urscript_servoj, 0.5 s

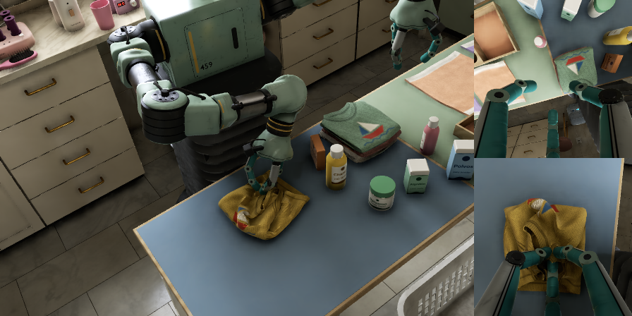R joints 97 8 -103 104 -140 130 60, 452 -69 866, 15 -45 -88, -96 15 -24, 3, tips 0 -10 145, 8 4 144, -8 4 144. L joints 130 57 -108 101 -111 127 -72, 439 342 1069, 0 0 -100, 34 -94 0, 60, tips 0 38 147, 33 -19 147, -33 -19 147. Torso joints 276. Base. Camera 1143 -354 1704, -68 23 -70, 43 89 -12
servoj([1.6995, 0.1361, -1.8052, 1.8102, -2.4389, 2.2719, 1.0402]) # right
rq_move(249) # right
set_thumb([0.000, -0.010, 0.145]) # right
set_index([0.008, 0.004, 0.144]) # right
set_middle([-0.008, 0.004, 0.144]) # right
servoj([2.2689, 0.9875, -1.8802, 1.7589, -1.9417, 2.2198, -1.2544]) # left
rq_move(148) # left
set_thumb([0.000, 0.038, 0.147]) # left
set_index([0.033, -0.019, 0.147]) # left
set_middle([-0.033, -0.019, 0.147]) # left
set_torso([0.276])
set_base([0.000, 0.000, 0.0000])

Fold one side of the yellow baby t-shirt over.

servoj([1.7064, 0.1259, -1.7785, 1.8390, -2.4210, 2.2909, 1.0650]) # right
rq_move(255) # right
set_thumb([0.000, 0.001, 0.138]) # right
set_index([-0.007, -0.004, 0.134]) # right
set_middle([0.007, -0.004, 0.134]) # right
rq_move(147) # left
